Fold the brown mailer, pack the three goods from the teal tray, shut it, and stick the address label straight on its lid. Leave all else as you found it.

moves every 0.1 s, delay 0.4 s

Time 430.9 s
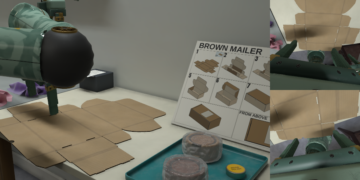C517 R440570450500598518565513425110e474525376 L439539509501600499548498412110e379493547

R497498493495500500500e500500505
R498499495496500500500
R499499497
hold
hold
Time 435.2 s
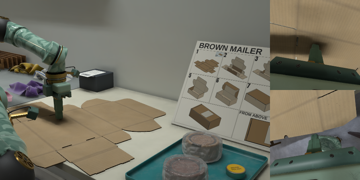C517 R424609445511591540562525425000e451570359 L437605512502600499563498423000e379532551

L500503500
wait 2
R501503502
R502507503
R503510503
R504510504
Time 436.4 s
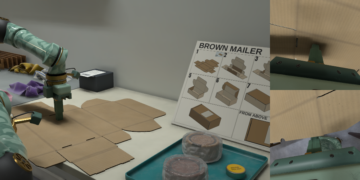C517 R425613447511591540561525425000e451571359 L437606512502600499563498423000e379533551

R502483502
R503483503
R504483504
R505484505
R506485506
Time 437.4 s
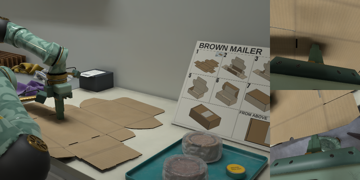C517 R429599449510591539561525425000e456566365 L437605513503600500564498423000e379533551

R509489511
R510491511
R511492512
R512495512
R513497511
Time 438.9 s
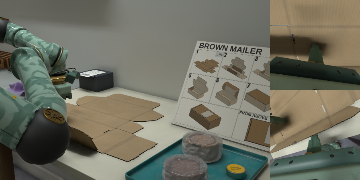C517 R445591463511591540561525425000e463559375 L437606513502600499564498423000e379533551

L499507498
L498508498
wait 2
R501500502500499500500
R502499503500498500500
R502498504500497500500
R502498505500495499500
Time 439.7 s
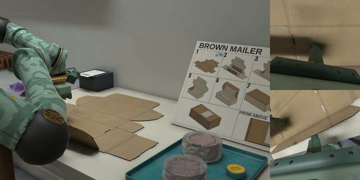C517 R445591463511591540561526425000e463559375 L437606513502600500563498423000e379533551

R503497506500495499500
R503497507501495500500
R503497507501495500500
R503497506500495500500
R503497506500495500500
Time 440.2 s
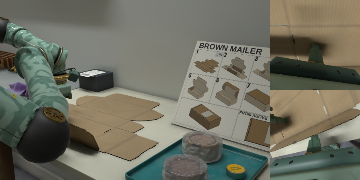C517 R446590465509591540566525429000e463558375 L437606513502600500563498423000e379533551

R502497506501496500500
R502497506501496500500
R504497506501495499500
R505498507501495499500
R505499507500496500500
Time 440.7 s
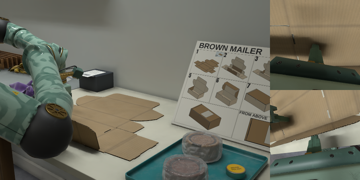C517 R447589468505591541572525436000e464557377 L437606513502600500563498423000e379533551

R506499508500497500500
R507500509500498500500
R508501510e498504508
R509502511
R508504511
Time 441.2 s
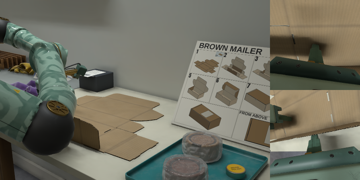C517 R449588471502591541577525442000e464557379 L437606513502600500563498423000e379533551

R508504510501500499500
R507504507
R505503504
R503502502
hold
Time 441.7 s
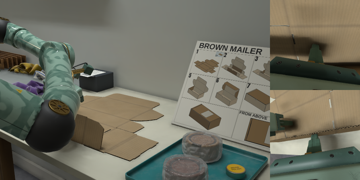C517 R453589476501591541578525442000e464558383 L437606513502600500563498423000e379533551

hold
R497498495
R493495490
R491495488
R490497487
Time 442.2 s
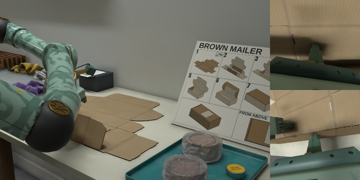C517 R454590477502591542578525443000e463558384 L437606513503600500563498423000e379533551

R490500487
R491501487
R494501492
hold
hold
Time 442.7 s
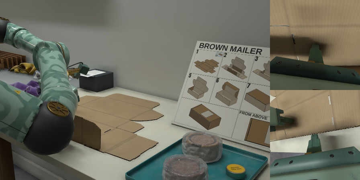C517 R450588472502591542578525443000e464557380 L437606513502600500563498423000e379533551

hold
R496500494
R493501489
R491502488
R491502489
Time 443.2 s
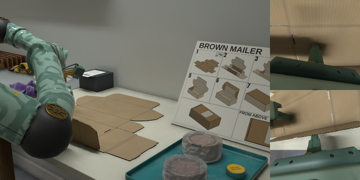C517 R448589469502591542578525443000e464558377 L437606513502600500563498423000e379533551

R495501493
hold
hold
hold
R497501496
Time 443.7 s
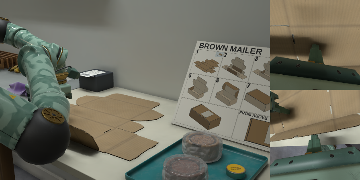C517 R444589463502591542578525443000e463558373 L437606513502600500563498423000e379533551

R494502491
R493504490
R493505492
R496504495
hold
hold
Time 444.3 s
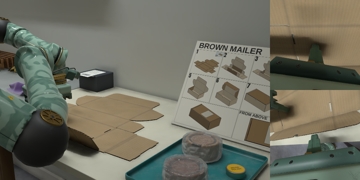C517 R442590461502591542578525443000e463558371 L437606513502600499563498423000e379533551

hold
R504499504
R507499507
R511498511
R514497514
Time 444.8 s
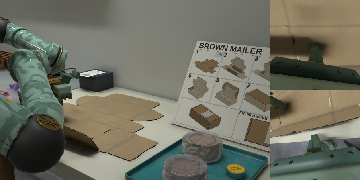C517 R440591459502591542578525443000e462559369 L437606513502600499563498423000e379533551

R515496516
R515495516
R515495517
R515497518
R514502518e498503515
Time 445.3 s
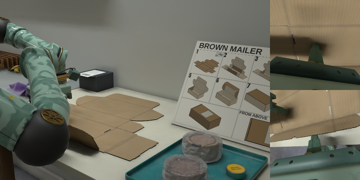C517 R446590465502591541578525443000e464558374 L437606513502600500563498423000e379533551

R514506518
R513510517
R512511515
R510513512
R508514509
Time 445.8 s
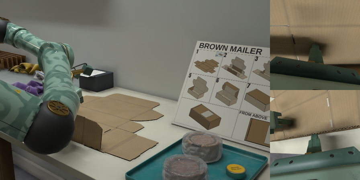C517 R453590474501591541578525443000e464557380 L437606513502600500563498423000e379533551

R505512506
R504511504
R503510503
hold
hold
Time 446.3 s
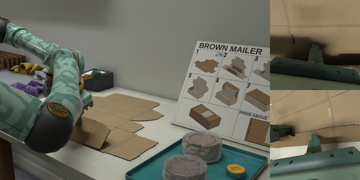C517 R458595480502591542578525443000e462560386 L437606513503600500563498423000e379533551

hold
hold
R501506501
hold
hold
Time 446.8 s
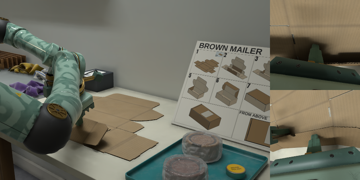C517 R459596481502591542578525443000e462560386 L437606513503600500563498423000e379533551

hold
hold
hold
hold
R498499498
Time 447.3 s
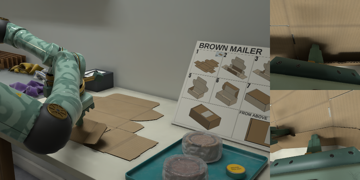C517 R459596481502591542578525443000e462560387 L437606513503600500563498423000e379533551

R495493494
R490489489
R487487484
R485488480
R485491479
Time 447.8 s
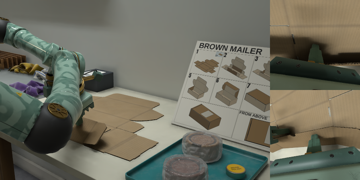C517 R459595481502591542578525443000e462560386 L437606513502600499563498423000e379533551

R486496479
R486501481
R488503485
R492503490
R496502495
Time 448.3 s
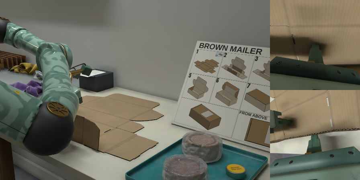C517 R452589471502591542578525442000e464557380 L437606513502600499563498423000e379533551

hold
hold
hold
R504498504
R508497510
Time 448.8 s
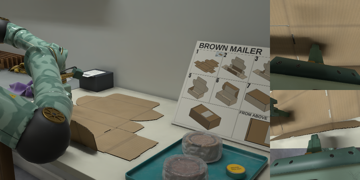C517 R447590465502591542578525443000e463558374 L437606513502600499563498423000e379533551

R512498516
R517500520e499502516
R518504521
R516509521
R513512517
R511513513
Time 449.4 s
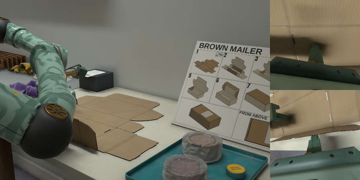C517 R450589469502591542578525443000e464557377 L437606513502600500563498423000e379533551

R508512509
R506510506
R503506503
hold
R502504501
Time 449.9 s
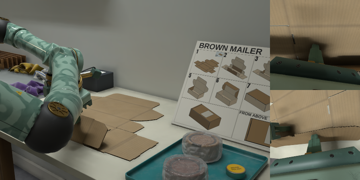C517 R458594479501591542578525443000e462559385 L437606513502600500563498423000e379533551

hold
hold
hold
hold
hold
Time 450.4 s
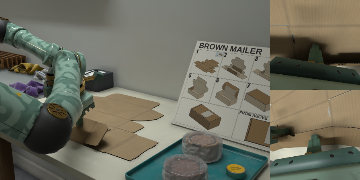C517 R459596481502591542578525443000e462560386 L437606513503600500563498423000e379533551

hold
hold
hold
hold
hold
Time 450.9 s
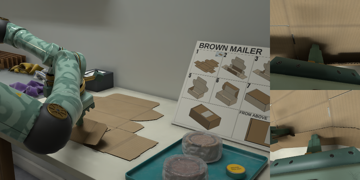C517 R459596481502591542578525443000e462560386 L437606513503600500563498423000e379533551

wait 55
R499498498
R496493494
R492489488
R488486483
R485488481
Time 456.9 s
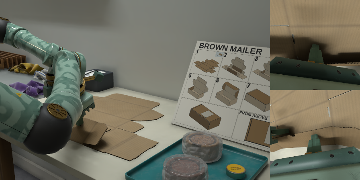C517 R459595481502591542578525443000e462560386 L437606513503600500563498423000e379533551

R484491481
R485495482
R487499483
R489502486
R492503491
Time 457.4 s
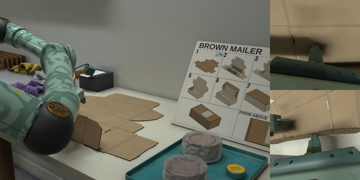C517 R453589473502591542578525443000e464558381 L437606513502600499563498423000e379533551

R496502495
hold
hold
hold
R499497501499497499514 L499502499
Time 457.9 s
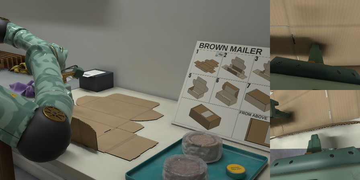C517 R447589466502591542578525443000e464558374 L437606513502600499563498423000e379533551

R497494503497493498509 L499495500
R495490505496490497500 L498486502499499499500
R493488505495487496505 L496479505499498497500
R493487505495486495500 L494479510499497494500
R494487505495486495505 L493481515498497493500
R494487505494486496500e504487520 L494483518497497492500
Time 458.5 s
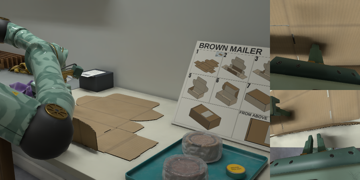C517 R447588466501592540581522446008e465556376 L437606512502600499563498423000e379533551

R494487505494486496504 L495486519496497492500
R494490506495486496500 L495491522495498492500
R493494508496485497500 L494494525495498492500
R492497509496485497500 L496494526494499492500
R491499509496485497505 L497494527494499492500
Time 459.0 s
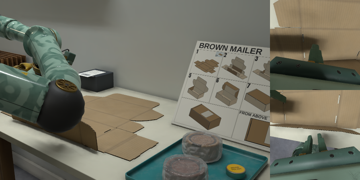C517 R443581469500595531594511468018e468549386 L434595519513599496567488426000e367528557

R491500509496485498500 L498494527494499492500
R491500509496485498500 L498494526494499492500
R491500509496485498500 L497494527495499492500
R491500510496485498505e493500519 L495495527495499492500
R491500510497484498500 L495495528494499492500
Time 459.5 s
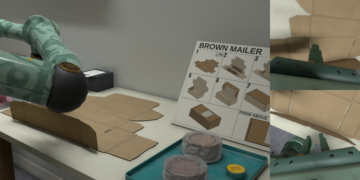C517 R439578474498598522600502498027e468543398 L432590534530594486565469431000e347528562

R491501510497485498500 L495496527494499492500
R492501510496485497500 L495496526494499493500
R492499510496485497504 L496494526495499492500
R491498510496485498500 L497494526495499492500
R491499509497485498503 L497495526494499492500
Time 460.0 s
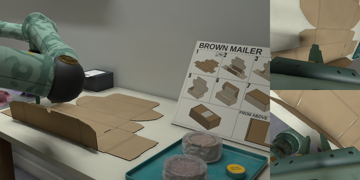C517 R435578479497599514597500525032e465542407 L430588548542588477561453436000e336528563

R491500509497485498500 L499495525494499492500
R491500510497485497500e489500518 L500498524495499493500
R491504510497485498500 L505505520496499495500
R492509509498485499500 L510511517497499496500
R494518508499485499500 L514515513498500496500
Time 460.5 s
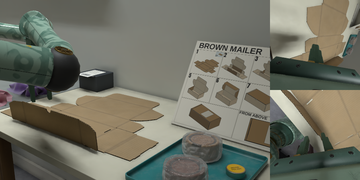C517 R430578485498600506586499552039e461540417 L429585562555577468554438443000e329528562

R494526507500487499504 L516515511498500496500
R496531506500491499500e485529501 L516514510498499497500
R499532504500496500497 L514513510498499498500
R500527502 L511511508499499498500
R500520500501500500500 L508508506
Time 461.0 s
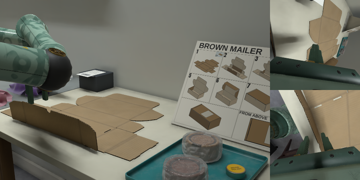C517 R425584490500600501565499576039e453546425 L433590573563568463547428449000e337535561

R500510499 L503504503
L501501500500500500500
L500499500
hold
hold
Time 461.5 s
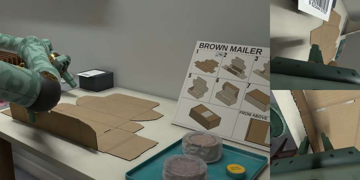C517 R425598492500600500560500580040e448555424 L440596578566565462545425451000e344540560

hold
hold
R499500499500500500460
hold
hold
hold
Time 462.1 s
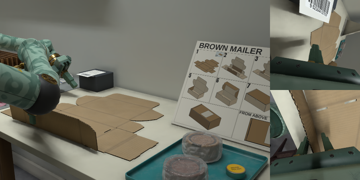C517 R425599492500600501560499580040e448556424 L440596578566565462545425451000e345540560

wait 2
R497499499500501500500
R495499499500503500500
R492499498501505501500
R490498497501506501500
R488497495501506502500
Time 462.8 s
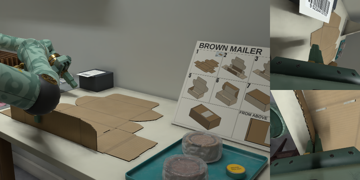C517 R425599491500600501560499580003e448556424 L440596578566565462545425451000e345540560

R488495495501506502500
R490492495502505503500
R492489496504504504500e503502493
R494487496504503504500
R497486496504503505500
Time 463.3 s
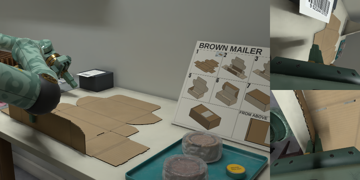C517 R420598490499600502568499573003e449555423 L440596578566565462545425451000e345540560

R499486497505502505500
R500486497505501505500
R500487497504500505500
R501487497504500504500
R501490497503500503500
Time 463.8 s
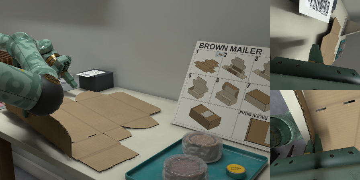C517 R417591488493599509573499568003e452555419 L440596578566565462545425451000e345540560

R501493498502500502500
R501497499502501502500
hold
hold
R499499500
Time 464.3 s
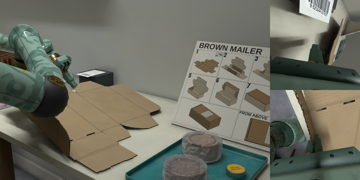C517 R417586487487598516573499568003e454555416 L440596578566565462545425451000e345540560

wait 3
R499499499
hold
hold
R499499500
hold
L502502497
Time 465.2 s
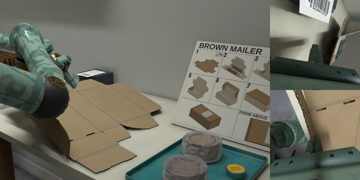C517 R417585486486597517574499568003e455555415 L440596578566565462545425451000e345540560

L506505492
L511508486
L516511481e509503498
L520511477
L522507477
L522506478
L520504480
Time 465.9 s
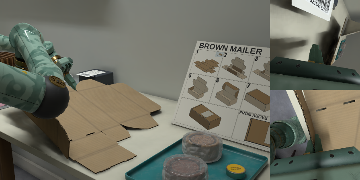C517 R417585486486597517574499568003e455555415 L443598575566565462545425451000e346541559

L517502482
L512500486
L507499491
L503499496
hold
